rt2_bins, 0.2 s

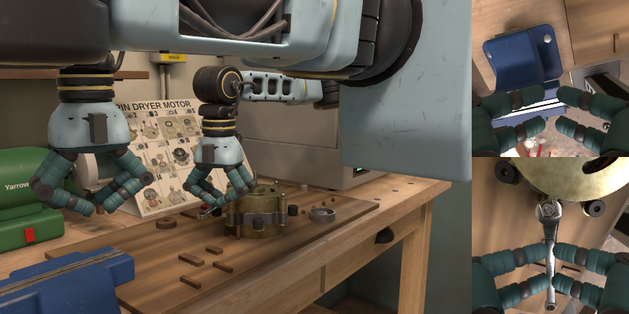R 384 53 91, 0 0 -100, -94 -34 0, 3, tips 19 -9 109, 19 10 109, -19 9 109, -19 -9 109. L 304 338 163, 0 0 -100, -25 -97 0, 10, tips 19 13 109, 19 -13 109, -19 -13 109, -19 13 109. Base. Camera -135 573 318, 67 -72 -18, -74 -68 0

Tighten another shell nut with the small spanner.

0 130 129 128 128 128 121 255 128 128 128 128 128 128 128 128 128 128 128 128 128 128 128 128 128 128 233 128 128 128 128 128 128 128 128 128 128 128 128 128 128 128
